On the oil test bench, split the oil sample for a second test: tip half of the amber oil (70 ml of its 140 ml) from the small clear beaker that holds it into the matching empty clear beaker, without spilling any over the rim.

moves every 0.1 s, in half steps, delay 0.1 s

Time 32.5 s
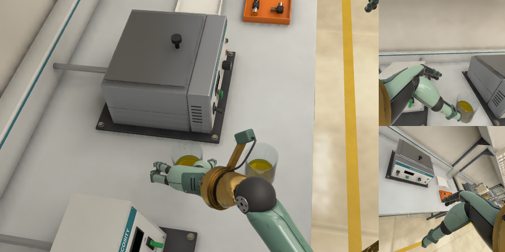C553 R577631397500600500444500583081t513490603i518589604m503590605e644589398 L483665347494571570600501508080t513510603i518411604m504410605e542651275

hold
hold
hold
hold
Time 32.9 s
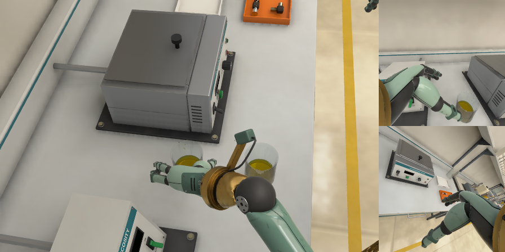C553 R577631397500600500444500583081t513490603i518589604m503590605e644589398 L483665347494571570600501508080t513510603i518411604m504410605e542651275

hold
hold
hold
hold
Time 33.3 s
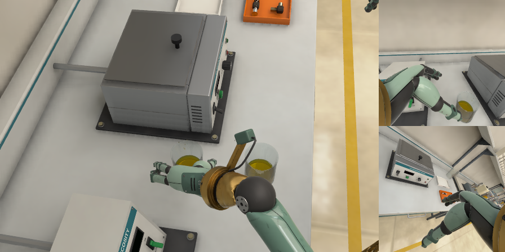C553 R577631397500600500444500583081t513490603i518589604m503590605e644589398 L483665347494571570600501508080t513510603i518411604m504410605e542651275

hold
hold
hold
hold
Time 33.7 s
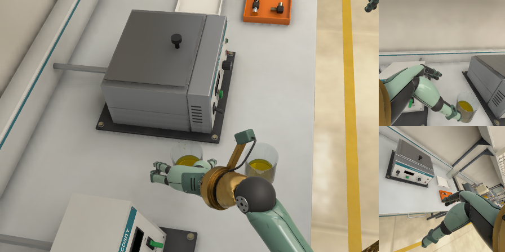C553 R577631397500600500444500583081t513490603i518589604m503590605e644589398 L483665347494571570600501508080t513510603i518411604m504410605e542651275

done
